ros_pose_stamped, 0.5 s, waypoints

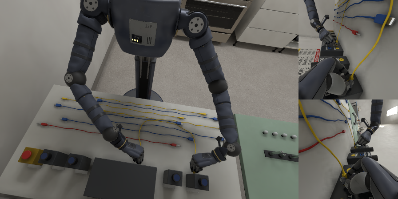R 624 73 43, 61 23 -76, -19 97 14, 0, tips 26 41 123, 16 57 125, 7 45 63, -10 43 56, -22 41 51. L 620 373 43, 64 -7 -77, 10 99 0, 0, tips 15 -40 123, 16 -58 125, 7 -45 63, -11 -43 56, -22 -42 51. Base. Camera 698 85 850, -49 -1 -87, -14 99 7
right_pose: {position: {x: 0.6243, y: 0.0726, z: 0.0427}, orientation: {x: -0.064, y: 0.936, z: 0.099, w: 0.332}}
right_gripper: {position: 0.0000}
right_thumb: {thumb_x: 0.0260, thumb_y: 0.0409, thumb_z: 0.1225}
right_index: {index_x: 0.0159, index_y: 0.0574, index_z: 0.1253}
right_middle: {middle_x: 0.0068, middle_y: 0.0453, middle_z: 0.0629}
right_ring: {ring_x: -0.0098, ring_y: 0.0426, ring_z: 0.0563}
right_little: {little_x: -0.0216, little_y: 0.0413, little_z: 0.0514}
left_pose: {position: {x: 0.6198, y: 0.3728, z: 0.0431}, orientation: {x: 0.049, y: 0.939, z: -0.018, w: 0.340}}
left_gripper: {position: 0.0000}
left_thumb: {thumb_x: 0.0154, thumb_y: -0.0395, thumb_z: 0.1231}
left_index: {index_x: 0.0163, index_y: -0.0584, index_z: 0.1249}
left_middle: {middle_x: 0.0067, middle_y: -0.0447, middle_z: 0.0625}
left_ring: {ring_x: -0.0105, ring_y: -0.0429, ring_z: 0.0563}
left_little: {little_x: -0.0217, little_y: -0.0419, little_z: 0.0512}
base: {forward: 0.0000, left: 0.0000, turn_left: 0.000}

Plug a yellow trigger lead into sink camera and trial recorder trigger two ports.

right_pose: {position: {x: 0.6360, y: 0.0662, z: 0.0417}, orientation: {x: -0.069, y: 0.935, z: 0.100, w: 0.332}}
right_gripper: {position: 0.0005}
right_thumb: {thumb_x: 0.0211, thumb_y: 0.0722, thumb_z: 0.1049}
right_index: {index_x: 0.0238, index_y: 0.0205, index_z: 0.1034}
right_middle: {middle_x: 0.0068, middle_y: 0.0449, middle_z: 0.0632}
right_ring: {ring_x: -0.0102, ring_y: 0.0421, ring_z: 0.0563}
right_little: {little_x: -0.0216, little_y: 0.0423, little_z: 0.0504}
left_pose: {position: {x: 0.6266, y: 0.3725, z: 0.0430}, orientation: {x: 0.048, y: 0.938, z: -0.018, w: 0.342}}
left_gripper: {position: 0.0001}
left_thumb: {thumb_x: 0.0133, thumb_y: -0.0716, thumb_z: 0.1060}
left_index: {index_x: 0.0233, index_y: -0.0225, index_z: 0.1035}
left_middle: {middle_x: 0.0067, middle_y: -0.0447, middle_z: 0.0624}
left_ring: {ring_x: -0.0099, ring_y: -0.0426, ring_z: 0.0562}
left_little: {little_x: -0.0216, little_y: -0.0417, little_z: 0.0519}
base: {forward: -0.0002, left: 0.0000, turn_left: 0.000}
